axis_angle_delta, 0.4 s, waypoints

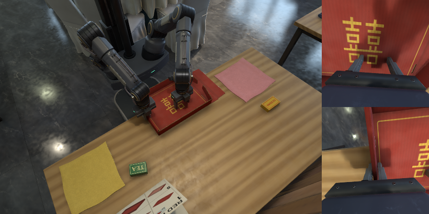R 504 -179 798, 0 0 -100, 2 100 0, 14. L 548 26 795, 1 0 -100, 2 100 0, 70. Base. Camera 1035 -358 1706, -49 25 -83, 56 83 -8

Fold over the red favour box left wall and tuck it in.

right position: 0.0 0.0 -0.5; rotation: -0.63 0.10 0.77 0.6; gripper: 2.4
left position: 0.0 0.1 -1.2; rotation: 0.36 0.92 0.12 0.4; gripper: 7.0
base: 0.0 0.0 0.0
